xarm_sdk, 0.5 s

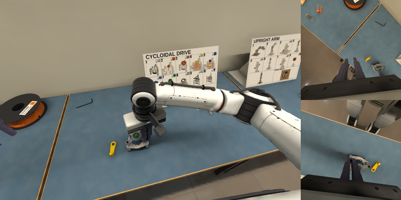R 376 -29 94, 0 0 -100, -23 97 0, 7. L 330 311 305, 0 0 -100, 82 -58 0, 21. Base. Head -9 48. Camera 147 -12 577, 66 -10 -74, -15 -99 0
right.set_servo_cartesian([376.3, -29.2, 94.0, -179.8, 0.1, -166.9])
right.set_gripper_position(46)
left.set_servo_cartesian([329.5, 310.5, 305.2, -179.9, 0.2, 54.7])
left.set_gripper_position(139)
base.move(0.0, 0.0, 0.0)
head.move(-8.5, 48.1)

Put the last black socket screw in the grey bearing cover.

right.set_servo_cartesian([375.8, -30.2, 91.9, -180.3, 0.0, -230.4])
right.set_gripper_position(32)
left.set_servo_cartesian([329.8, 310.6, 304.9, -179.8, 0.2, 54.8])
head.move(-8.7, 48.0)
